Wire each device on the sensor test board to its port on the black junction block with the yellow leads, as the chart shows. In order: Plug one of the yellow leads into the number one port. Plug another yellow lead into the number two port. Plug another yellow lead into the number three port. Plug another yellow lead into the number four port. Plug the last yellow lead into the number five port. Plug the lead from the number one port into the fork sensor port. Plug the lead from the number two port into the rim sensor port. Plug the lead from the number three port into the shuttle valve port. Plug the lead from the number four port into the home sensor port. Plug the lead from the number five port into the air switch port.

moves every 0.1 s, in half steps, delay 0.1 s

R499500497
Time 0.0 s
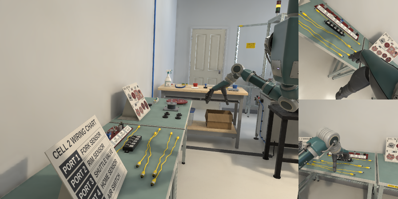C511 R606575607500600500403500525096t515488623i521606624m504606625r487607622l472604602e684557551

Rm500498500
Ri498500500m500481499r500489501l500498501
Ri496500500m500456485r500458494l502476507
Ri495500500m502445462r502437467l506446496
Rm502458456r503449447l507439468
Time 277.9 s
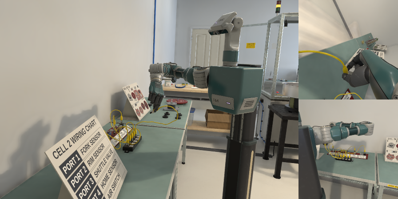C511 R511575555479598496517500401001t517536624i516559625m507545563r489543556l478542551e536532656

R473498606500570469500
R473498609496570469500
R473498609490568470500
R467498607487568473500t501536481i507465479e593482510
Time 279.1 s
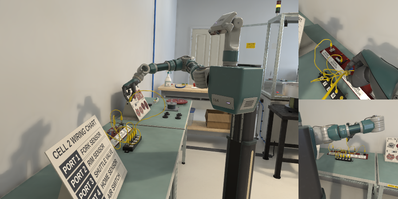C511 R471574607510589455402500479000t505538622i518557624m507545563r489543556l478542551e568520665

R390540527470570502500
R422548519476554504500t520535482
R461542509487532506500
R488536500494518506500
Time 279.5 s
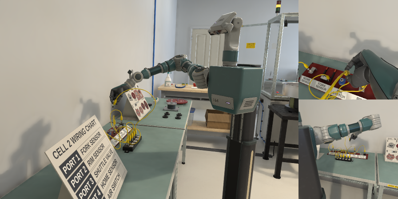C511 R450582612487578439402501522000t506538623i518557624m507545563r489543556l478542551e556519662

R498534496495514504500e478492490
R497534498496514502500e477500492
R496536500496512502500
R497536498494512501500
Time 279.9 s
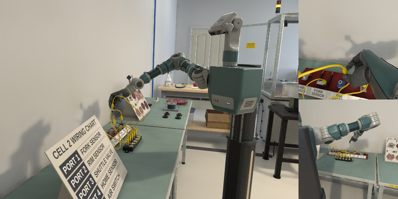C511 R448589613479576438405500532001t516536624i517558625m507545563r489543556l478542551e552516660

R499538497494514501500i507467481
R502536497493514503500
R506540499493514503500t500537480e508560510
R507540497493516503500t496535481e507556507
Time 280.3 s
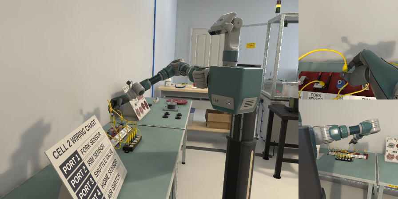C511 R447597613472573437409500541000t527538624i516558625m507545563r489543556l478542551e553526662

R505540496493516503500t491529486i506470484
R504540498493516503500t488521491i505476489m500501499r500501499l500500499
R507544500495518504500t486513495i503483493m500501498r500501498e507556500
R510548499494520506500t490516494i503484494m500500499r500501499
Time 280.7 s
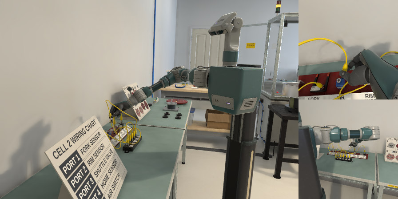C511 R447605613463569438414500551000t527538624i516558625m507546562r489543555l478542550e555539663

R508534498495516504500t493522492i504480492l501500500
R504514498t499527488i505476489m500499501r500500501l501500501
Rt501531486i504471486
Rt503534483i504468483
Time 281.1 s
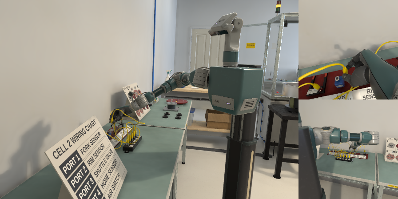C511 R448611612456567440419499558001t516536624i516559625m507545562r490543555l478542550e557548663

Rt504537481i507465481
Rt505538479i507464479
hold
hold
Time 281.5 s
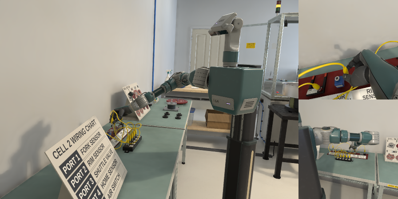C511 R448611612456567440419499559000t515537624i516559625m507545562r490543555l478542551e557548663

hold
hold
hold
hold
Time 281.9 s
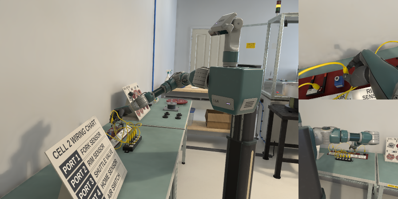C511 R448611613456567440419499558000t515537624i516559625m507545562r490543555l478542551e557548663

hold
hold
hold
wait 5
R496500488501498498500
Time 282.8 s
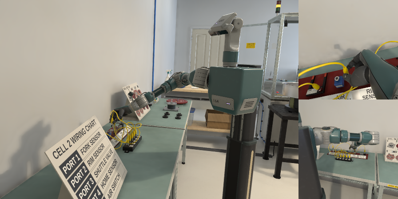C511 R448611613456567440419499558000t515537624i516560625m507545562r490543555l478542551e557547663

R491500477503498495500
R485500464508500491500
R484502459511500490500
R484504461509498494500
